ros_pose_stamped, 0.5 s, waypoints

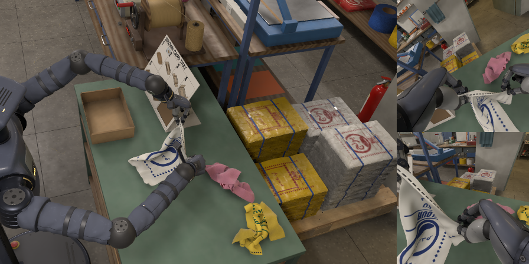R 703 -83 997, -9 64 -76, 99 14 1, 0, tips 16 43 123, 26 55 126, 6 48 122, -10 42 57, -21 41 53. L 698 24 1128, 0 -9 -100, -100 -9 0, 0, tips 14 -38 125, 25 -48 125, 6 -48 126, -10 -43 56, -22 -42 51. Base. Camera 226 -1037 2270, 33 62 -72, 93 -36 11
right_pose: {position: {x: 0.7028, y: -0.0834, z: 0.9971}, orientation: {x: -0.615, y: -0.710, z: -0.227, w: 0.258}}
right_gripper: {position: 0.0000}
right_thumb: {thumb_x: 0.0161, thumb_y: 0.0432, thumb_z: 0.1227}
right_index: {index_x: 0.0262, index_y: 0.0545, index_z: 0.1262}
right_middle: {middle_x: 0.0059, middle_y: 0.0479, middle_z: 0.1223}
right_ring: {ring_x: -0.0098, ring_y: 0.0425, ring_z: 0.0574}
right_little: {little_x: -0.0215, little_y: 0.0409, little_z: 0.0528}
left_pose: {position: {x: 0.6979, y: 0.0240, z: 1.1278}, orientation: {x: 0.737, y: -0.674, z: 0.031, w: 0.031}}
left_gripper: {position: 0.0000}
left_thumb: {thumb_x: 0.0140, thumb_y: -0.0382, thumb_z: 0.1253}
left_index: {index_x: 0.0246, index_y: -0.0476, index_z: 0.1248}
left_middle: {middle_x: 0.0063, middle_y: -0.0479, middle_z: 0.1256}
left_ring: {ring_x: -0.0098, ring_y: -0.0427, ring_z: 0.0558}
left_little: {little_x: -0.0216, little_y: -0.0415, little_z: 0.0510}
base: {forward: 0.0000, left: 0.0000, turn_left: 0.000}

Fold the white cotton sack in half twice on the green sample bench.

right_pose: {position: {x: 0.7028, y: -0.0834, z: 0.9969}, orientation: {x: -0.615, y: -0.710, z: -0.227, w: 0.257}}
right_gripper: {position: 0.0457}
right_thumb: {thumb_x: 0.0152, thumb_y: 0.0166, thumb_z: 0.1243}
right_index: {index_x: 0.0239, index_y: 0.0773, index_z: 0.1255}
right_middle: {middle_x: 0.0066, middle_y: 0.0767, middle_z: 0.1255}
right_ring: {ring_x: -0.0097, ring_y: 0.0404, ring_z: 0.0659}
right_little: {little_x: -0.0214, little_y: 0.0396, little_z: 0.0585}
left_pose: {position: {x: 0.6974, y: 0.0244, z: 1.1283}, orientation: {x: 0.737, y: -0.674, z: 0.031, w: 0.032}}
left_thumb: {thumb_x: 0.0179, thumb_y: -0.0661, thumb_z: 0.1138}
left_index: {index_x: 0.0202, index_y: -0.0371, index_z: 0.1204}
left_middle: {middle_x: 0.0047, middle_y: -0.0356, middle_z: 0.1191}
left_ring: {ring_x: -0.0099, ring_y: -0.0422, ring_z: 0.0560}
left_little: {little_x: -0.0211, little_y: -0.0410, little_z: 0.0514}
